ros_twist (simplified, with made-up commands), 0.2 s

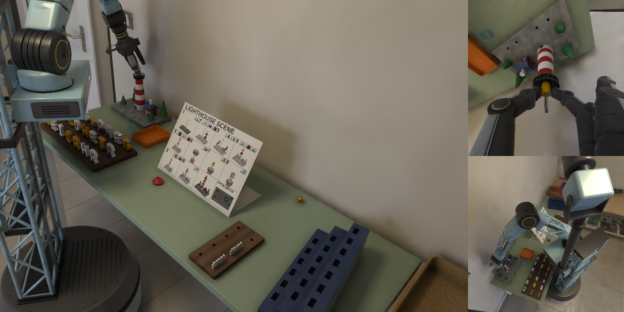R 361 598 233, 34 3 -94, 0 100 3, 14, tips 0 -19 176, 30 103 173, 0 18 178, -30 95 176. Base. Camera 331 -1312 951, 24 81 -54, 97 -24 8

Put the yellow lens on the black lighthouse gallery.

twist: {linear: {x: 0.000, y: 0.000, z: 0.000}, angular: {x: 0.00, y: 0.00, z: 0.00}}
gripper: {position: 0.015}
thumb: {thumb_x: 0.000, thumb_y: -0.015, thumb_z: 0.003}
index: {index_x: 0.000, index_y: 0.000, index_z: 0.000}
middle: {middle_x: 0.000, middle_y: 0.018, middle_z: 0.003}
ring: {ring_x: 0.000, ring_y: 0.000, ring_z: 0.000}
cmd_vel: {linear: {x: 0.000, y: 0.000}, angular: {z: 0.00}}
